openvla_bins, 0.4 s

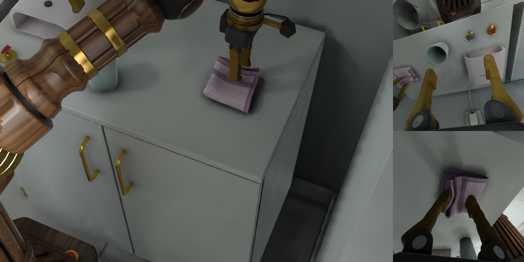R 87 -130 1196, -4 66 75, -42 67 -61, 32. L -272 -253 1100, 1 57 82, -91 -33 24, 100. Camera 962, -2 -57 -82

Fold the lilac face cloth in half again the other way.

108 110 128 146 134 124 82 128 128 128 128 128 128 255
